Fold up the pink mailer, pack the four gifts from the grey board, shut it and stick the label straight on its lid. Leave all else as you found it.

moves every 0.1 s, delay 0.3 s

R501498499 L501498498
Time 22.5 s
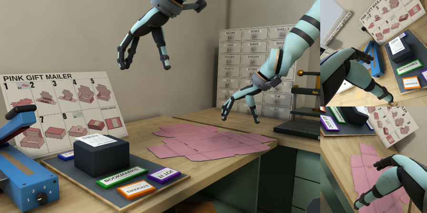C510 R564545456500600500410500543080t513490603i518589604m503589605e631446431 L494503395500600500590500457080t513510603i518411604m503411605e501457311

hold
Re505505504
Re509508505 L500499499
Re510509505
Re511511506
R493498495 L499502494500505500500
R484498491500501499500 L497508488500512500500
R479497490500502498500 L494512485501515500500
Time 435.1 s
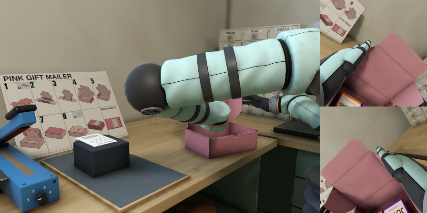C510 R571537492400505499499509600024t546587562i523620582m504629585e673571443 L543537478554504584584490447025t546413562i522378580m504372586e498513374

R494499496501504500500i501500500e490500496 L507499504499496501500i500503503
R493499497501504500500e489500496 L507499504500496500500m500500499
R493499497500504500500i500500501e489499497 L507499504500495500500i500501501m500501500
R494499498500504499500e490499499 L508499504500496501500i500501501m500501501
R496499498e494499500 Lm499500500
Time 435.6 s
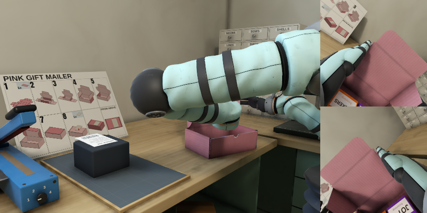C510 R567537491400506507507508599025t546587562i523621581m504629585e667571440 L546537480547506588588491454025t546413562i522380581m504371586e500516380

Ri500498503e498499501 L503499501500500500500
Ri500497503m500499502 Li500503503
Li500503504
Ri500496504m500498502 Lm500502502
Ri500499501m500499501
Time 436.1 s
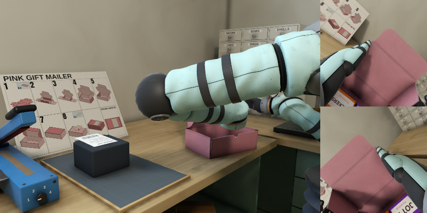C510 R565537490401507512513508599026t546587562i523622580m503630584e664571439 L548538482542506591591491459026t546413562i523378579m504370584e502517383

Rm500499501 L502498500i499504504
Ri500500499m500500499
R501499500i500500499 Lm500502502
R504498503500499501500i500500498e506498509 L498499498i500504504
R507498506500497501500i500500498e512497516 L493499495500503500500m500502503
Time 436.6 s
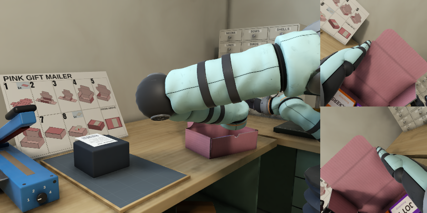C510 R565537490401507512513508599024t546587562i523619583m504629586e664571439 L548538482542506591591491459025t546413562i523379580m504371585e502517383

R510498507500495500500i500500497e517496520 L490499494500505500500i500504505m500500501
R512499508499494500500m500500501e521494521 L488499494500506499500i499504504m500499499
R513499509499493501500 L486499495500507499500i499502502
R512499509500493501500i500499498 L486499496501507500500i499500500
R512500510500493501500i500500501 L486499497501507500500
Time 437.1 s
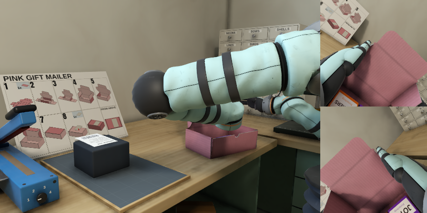C510 R568537493400506507508508599024t546587562i522619583m504629585e671569446 L545538480546506589589491454023t546413562i523382584m504372587e499514377

R512500511500493501500i500501501 L486499497500507499500i501497497
R513498509500493500500 L487498496500507499500i501497497
R515495507500493500500i500499502 L487497494501506500500i501497497
R517491506502494496500i500500501 L488498491500507502500
R518487505505494492500i500501500 L488499489499507503500
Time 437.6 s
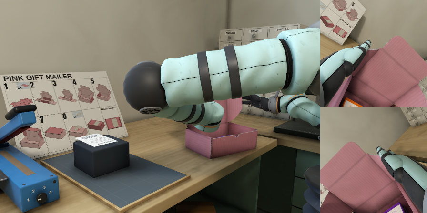C510 R574538498400505494494509599024t546587562i523620581m504629586e684564457 L537538478558505582581490443023t546413562i522382584m504371586e497511368

R519486504506494490500e529464531 L489498489498506503500
R518486503506495489500e527461529 L490498489498506504500
R512482505507495488500 L491498489499507504500
R506477508508496487500 L491498490499507504500
R504476509509497486500 L492498494498507504500
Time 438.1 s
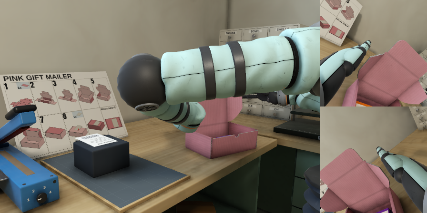C510 R583533501403518484484503599024t546587562i523621581m504629586e699547471 L530538472567509573574492433025t546413562i523380582m504371586e496508359

R503476509509496486500 L494499499498506505500
R503477508509496486500 L497498502498506506500e505524496
R503477507509497486500 L495496501498505505500e509538493
R503477507509497486500 L492497499498504505500
R501477507509497485500 L493497497498505505500
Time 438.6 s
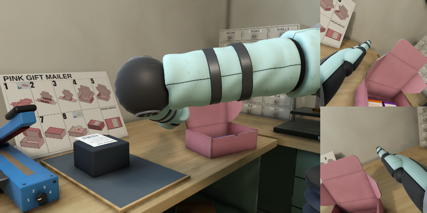C510 R586522506412545482476493597024t546587562i523621582m504629586e702523485 L526538469575518564565496424025t546413562i523380582m504371586e497514354

R494479504509497485500 L495496498498506505500
R486482500509497485500 L495496499498506505500
R482484498509497485500 L495496500498505505500
R482484498509496485500 L496496500498505505500
R482483496509496485500 L495496500498506505500
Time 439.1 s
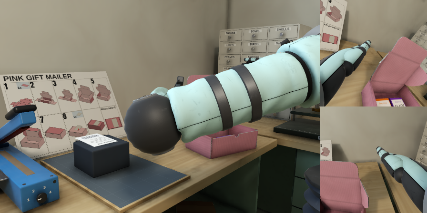C510 R585512509430570487467484593024t546587562i523621582m504629586e694505491 L522538469579528554557498418025t546413562i523380582m504371586e501525352

R482483495510497486500 L495495500498506505500
R482483495510497486500 L496495500498505505500
R483485496509497485500 L495496499498505506500
R481489495509497487500 L495496499498506506500
R478493494508497488500 L495497500498506505500
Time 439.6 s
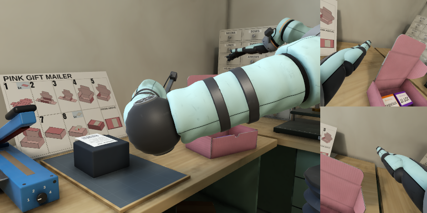C510 R575504508453588497456479587024t546587562i523621582m504629586e676492494 L519537469581538544548500412025t546413562i523380582m504371586e500524356

R477495495507498489500 L495497501498505505500
R477495495507498490500 L495496501498505505500
R476495495508497489500 L496496500498506506500
R478495495507497490500 L496497500498505505500
R487496496504499495500 L498497500498503503500
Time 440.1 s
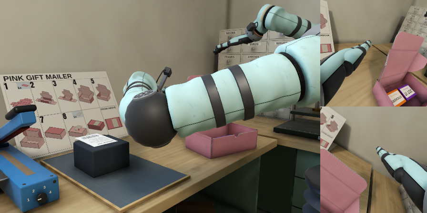C510 R564501506476597509446479581024t546587562i523621582m504629586e657483492 L515536469581547534538500408025t546413562i523380582m504371586e500523360

R498497499502500499500
R503498500
hold
hold
hold
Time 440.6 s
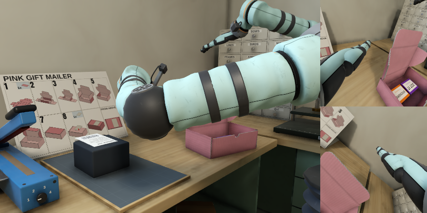C510 R556500505488598517441480578024t546587562i523621582m504629586e648480488 L513536469581553527532500405025t546413562i523380582m504371586e499521363

Rt503498501i500498501
Rt516484510i498492508m500495505
Rt519460526i497484515m500484513
Rt501435538i496477518m500470517
Rt465422535i497477515m500469514
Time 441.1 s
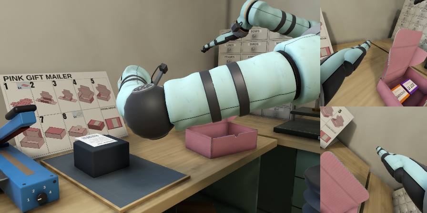C510 R556500505488598517441479578025t547587563i522619583m504629586e648480488 L513536469580553527532500405025t546413562i523380582m504371586e499521363

Rt453436521i498482510
Rt461463506m500488502
Rt481480498
Rt491491497
Rt494495498 Lt503501500i500501501
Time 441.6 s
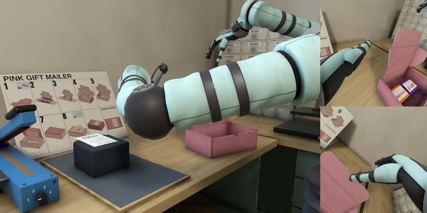C510 R556500505488598517441479578078t529502606i518592603m504594605e648480488 L514536469580553527532500405025t546413562i523380582m504371586e499521363

Lt516516509i498508508m500505505
Lt518540525i497518516m500516513
Rt499499500 Lt501565537i496525519m500527516
Lt465578535i497524516m500530514
Lt451564521m500522508
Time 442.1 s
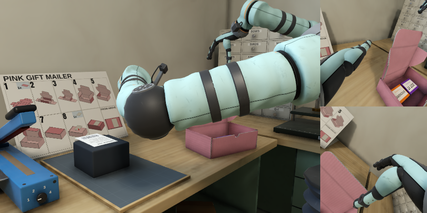C510 R556500505488598517441479578080t513490603i518588605m504590605e648480488 L514536469580553527532500405028t554419567i522383586m504374588e499521363

Lt461540506m500514504
Lt478520497m500507501
Lt491509498
R500501501499501500500t500510501i500494500m500493500
R497505503498502499500t500516501i500489500m500488500
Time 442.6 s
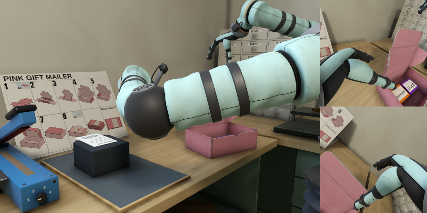C510 R556500505488598517441479578080t513489603i518588605m504590605e648480488 L514536469580553527532500405080t519505605i518412605m504408605e499521363

R495508504497503498500t500515501i500488500m500487500 Lt499500500
R495510504497504498500t500512500i500488500m500487500
R495510504497504498500t500513500i500487500m500487500
R495509504497504498500t500513500i500487500m500488500
R495507505497504498500t500506500i500493500m500489500
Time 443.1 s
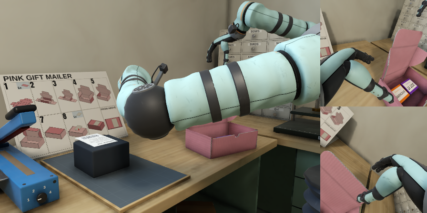C510 R554503507491599513443484581061t513504604i518576605m504578605e644482487 L514536469580553527532500405080t513511603i518412605m504410605e499521363

R495507506497503498500t500504500i500495500m500495500
R497508504498502499500t500502500m500496500
R500509501499501499500t500506499i500495499m500499500
R502510498t500501500i500499500m500499500
R502510497t500505499i500496500m500498500
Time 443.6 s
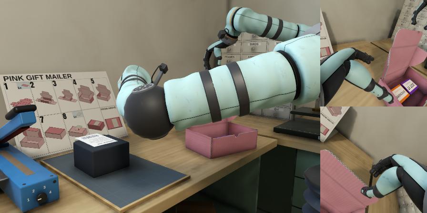C510 R550509510496600508449491585035t513515605i518563605m504563605e638483485 L513536469580553527532500405080t513511603i518412605m504410605e499521363

R502509497t501512497i500492498m500495499
R502509497499500500500t500499500i500501500m500499500
R502507498
R502503499
hold
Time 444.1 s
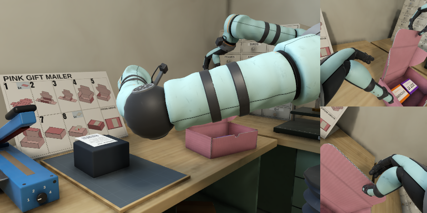C510 R550515509497600507449492586020t513524603i518555604m504559604e638487485 L514536469580553527532500405080t513511603i518412605m504410605e499521363

hold
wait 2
R502498500
R503498500
hold
hold
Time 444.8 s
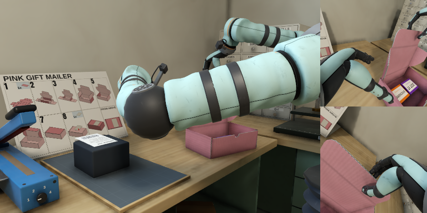C510 R550517509497600506449493586030t513518604i518561605m504561605e639487485 L514536469580553527532500405080t513511603i518412605m504410605e499521363

hold
R502499499t500504500i500496500m500496500
hold
R503499499m500496500
Rt500504500i500496500m500496500
Ri500496500m500496500
Rt500503500i500496500m500496500
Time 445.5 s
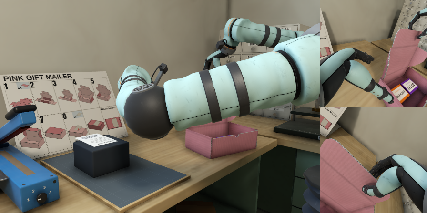C510 R551517509497600506449493586024t513521604i518558605m504558605e639487486 L513536469580553527532500405080t513511603i518412605m504410605e499521363

Rt500503500i500496500m500496500
Rt500503500i500496500m500496500
Rt500503500i500496500m500496500
Rt500504500i500496500m500496500
Ri500496500m500496500
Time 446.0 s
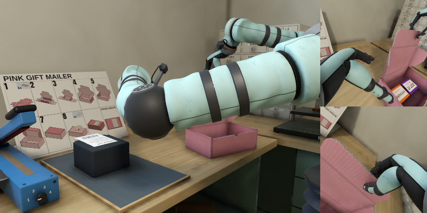C510 R551517509497600506449493586015t513525604i518552605m504552605e639487486 L514536469580553527532500405080t513511603i518412605m504410605e499521363

Rt500504500i500496500m500496500
Rt500504500i500495500m500496500
Ri500495500m500496500
Rt499504500i500496500m500496500
Rt500504499i500497499m500499500
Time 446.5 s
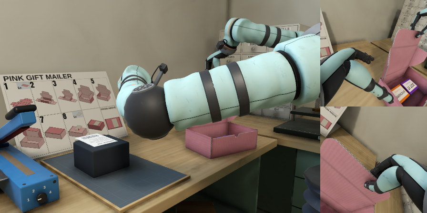C510 R551517509497600506449493586004t513530604i518547605m504546605e639487486 L514536469580553527532500405080t513511603i518412605m504410605e499521363

Rt501516493i499490495m500496497
Rt503527487i498484491m500492495
Rt504529484i498482489m500491494
Ri498481489m501490494
Rt504528485
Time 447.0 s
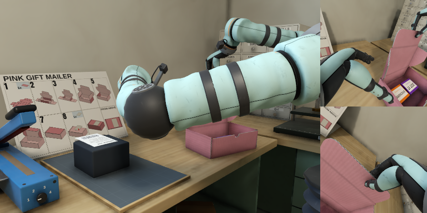C510 R551517509497600506449493586000t513533604i518543605m504544605e639487486 L514536469580553527532500405080t513511603i518412605m504410605e499521363

hold
hold
R502498499503500502500
R502498497508500505500
R503498496512500507500
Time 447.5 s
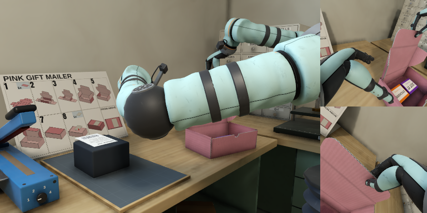C510 R551517509497600506449493586000t513534604i517543605m507543604e639487486 L514536469580553527532500405080t513511603i518412605m504410605e499521363

R504499495514500508500 L502498499
R505500494515500509500
R505499494514500509500t504528485i498481490m497489494e509505504
R506500493514500508500
R506500492514500508500
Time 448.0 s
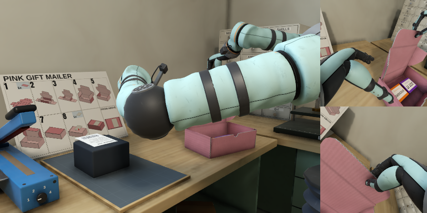C510 R551517508485596526451471582000t513534604i517543605m507544605e645490489 L514536469580553527532500405080t513511603i518412605m504410605e499521363

R505501491514500508500
R506503492514500508500
R507504491513500508500
R507505491512500507500e501512500
R506506492512500507500e500512500
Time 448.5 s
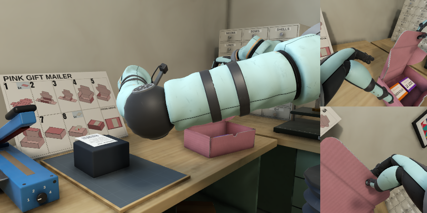C510 R553517504471582550458442570000t513534603i518544605m506544605e648495490 L514536469580553527532500405080t513511603i518412605m504410605e499521363

R506508494512500507500e500515499
R505509495511500506500t505526485m498487492e499516499
R504511495510500506500e498515498
R503512495510500506500
R502513496510501505500t504524487i497478488
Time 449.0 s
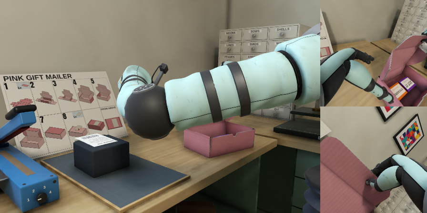C510 R556518500460563567468422554000t514535603i519544605m506545605e649502490 L514535469580553527532500405080t513511603i518412605m504410605e499521363

R502514497509501504500
R502514498508500504500
R502514499508500504500
R501513500507500504500
R501513500507500504500e496509496
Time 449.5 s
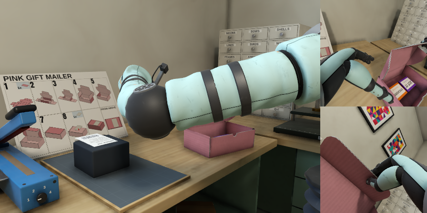C510 R558523497454545577477410538000t514536603i518545605m506545605e648511489 L514536469580553527532500405080t513511603i518412605m504410605e499521363

R501512500507501504500
R501510500506501503500t505526486i498480489
hold
hold
hold
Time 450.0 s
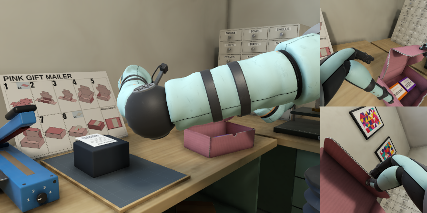C510 R558528497451528583486404524000t514534604i518543605m506544605e647516487 L514535469580553527532500405080t513511603i518412605m504410605e499521363

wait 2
R500506502502500501500
R500510502506500503500
R500512502507501503500
R500512501506501503500
R499511502505500503500
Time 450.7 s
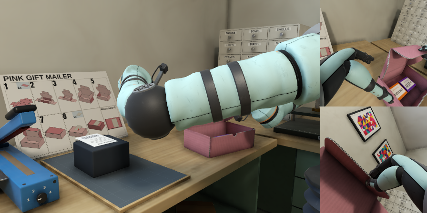C510 R558529497450522584489402519000t514533604i518543605m506544605e646519486 L514535469580553527532500405080t513511603i518412605m504410605e499521363

R499510503504500502500
R499508502502500501500
R500505501499500499500
R500500500494500496500e504500502
R500494499490500493500
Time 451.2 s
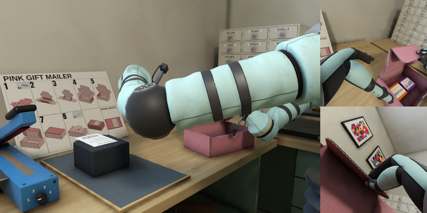C510 R558533497449507586496400506000t514533604i518544605m506546605e645524483 L514535469580553527532500405080t513511603i518412605m504410605e499521363

R501491498488500492500
R501489498488501493500
R500488501487501492500
R500487503486500491500t505528485i498481490m499487493
R500487503486500491500e502482506
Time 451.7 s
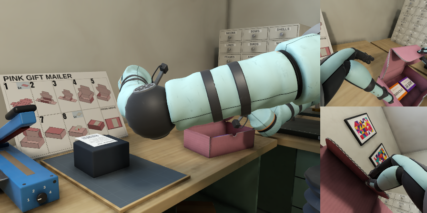C510 R558530497450521584489402518000t514533604i518543605m506545605e648520486 L514536469580553527532500405080t513511603i518412605m504410605e499521363

R499488503486501492500e500483505
R498488504486501493500t505528484m501490495e500485503
R498489504488500494500
R500493502493500496500
Rm498487492
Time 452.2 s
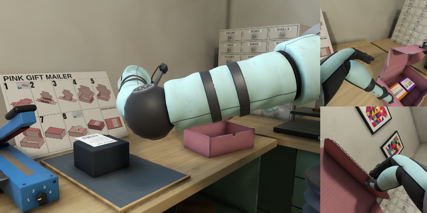C510 R557525498456549575475413542000t514533604i518542605m503543604e649512489 L514536469580553527532500405080t513511603i518412605m504410605e499521363

hold
R501499500
Rt504528485i498482491m500490495
Rm501492496
Rt503522490i498487494m502494497
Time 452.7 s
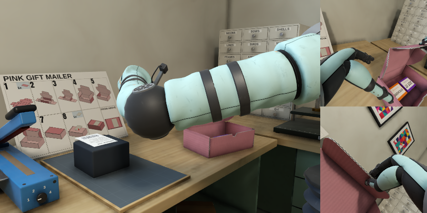C510 R556523498459557571470418549000t514533604i518542605m503543604e649510489 L513536469580553527532500405080t513511603i518412605m504410605e499521363

Rt501508497i500495498m502497498
Rt500499500i500500499m501500500
Rt500499500i499501500m499501500
Rt500499500i500502500m499502500
Rt500498500i500502500m499503500
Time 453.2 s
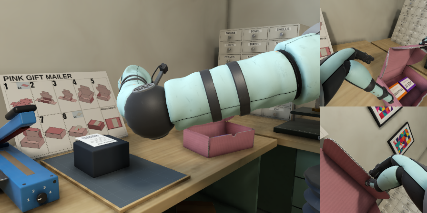C510 R557523499459557571471418549000t514532604i519543605m503543605e649510489 L514535469580553527532500405080t513511603i518412605m504410605e499521363

Rt500495500i500507500m500507500
Rt500489500i500515500m501513500
Rt499492500i499516499m501511500
Ri499509500
Ri499502500
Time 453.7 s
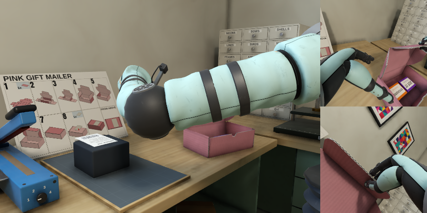C510 R556523499459557571471418549008t514528604i519548605m502549605e649510489 L514536469580553527532500405080t513511603i518412605m504410605e499521363

hold
Ri500498500
hold
hold
R502497499
R503496498
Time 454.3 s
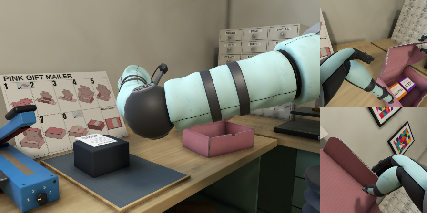C510 R556523499459557571471418549024t513521604i518558605m503558605e649510489 L514536469580553527532500405080t513511603i518412605m504410605e499521363

R505495496
R507493494
R507491491
R508489489
R511489488e502499502
R513489489
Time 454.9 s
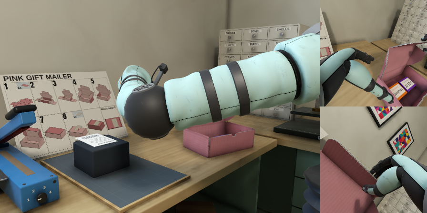C510 R558521497459558571471418549024t513521604i518558605m503558605e650510489 L514536469580553527532500405080t513511603i518412605m504410605e499521363

R509493493
hold
hold
hold
R502498500
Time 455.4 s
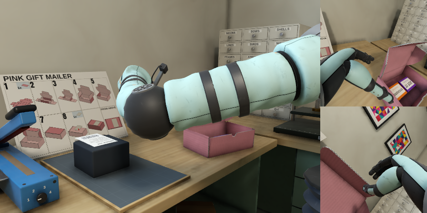C510 R563517492458557571471418549024t513521604i518558605m503558605e651511490 L514535469580553527532500405080t513511603i518412605m504410605e499521363

R503498500499499500500t500502500i500498500m501498500 Lt500497501i500503501m500503500
R509499503494497501500t500504500i500496500m501496500 Lt500495501i500505500m500506500
R516498506489495503500t500504500 Li500505500
R519498506487494503500t500504500i500496500m500496500 L502498500t500496501i500502500m500506501
R518499506487493503500t500504500i500496500m500496500e531487507 Lt500494500i500499499m500506500
R516499507487493503500t500504500i500496500m500496500e532485505 Li500497498
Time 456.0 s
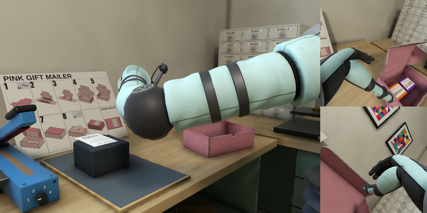C510 R565517493456561565470421554020t513523604i518556605m504556605e657510492 L513536469580553527532500405079t513507604i518417606m504414605e499521363

R516500507486494503500t500504500i500496500m500496500e532488503 L501499500i500492498m500504500
R517500506486494503500t500504500i500496500m500496500e533489502 L502499501t500496500m500505500
R517500506486493503500t500504500i500496500m500496500 Lt500495500m500505500
R518500507486493503500t500504500i500495500m500496500 Lt500494500m500505500
R518500508486493503500t500504500i500495500m500496500 L501498500m500505500
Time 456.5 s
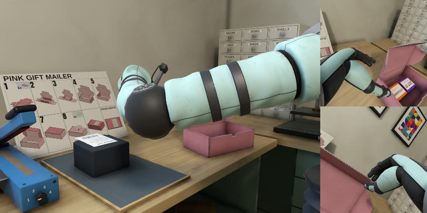C510 R574518496445572542466435568009t513529604i518550605m504550605e675503494 L514536469580553527532500405068t513501604i518418606m504422605e499521363

R517502510486493503500t500504500i500495500m500496500 Lt500495500m500505500
R517505512485493503500t500504500i500496500m500496500 Lt500495500m500505500
R516507514485493503500t500504499i500497499m500499500 L501499500t500495500m500505500
R515509514485492503500t501514495i499490496m500496498 Lt500496500m499505500
R515509513484492503500t503525488i498482492m500492496 L500499500t500496500m499505500
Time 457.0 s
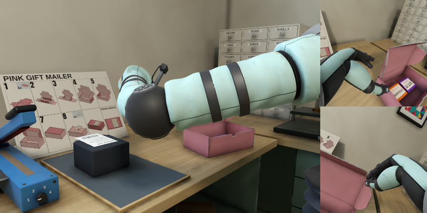C510 R582519500437577513460453579000t513534605i518544606m504544605e694498492 L514536470580553527532500405060t513494604i518413605m504429605e499521363

R515509513484492503500t504530483i498479489m501490495 Lt500496500m500505500
R514509513485492503500m501491495e511484495 Lm500505500
R513510513485493503500i498480489e504479497 Lt499497500m500505500
R508509512487494503500m498491495 Lt499497500m500505500
R503508511489495503500e492489502 L501498499m500505500
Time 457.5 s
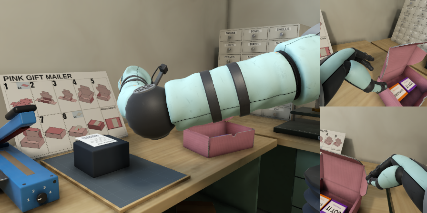C510 R590525507434572481449476583000t511540603i518540605m505541605e705493487 L514536470580553527532500405050t513488604i518413605m503437605e499522364

R500509511490496502500 Lt500497500m500505500
R499511510491496502500 L501499499t500497500m500505500
R499513510490495503500 Lt500497500m500505500
R499511511489494503500 L501498500t500497500m500505500
R499507507492496502500 L501498500t500497500m500505500
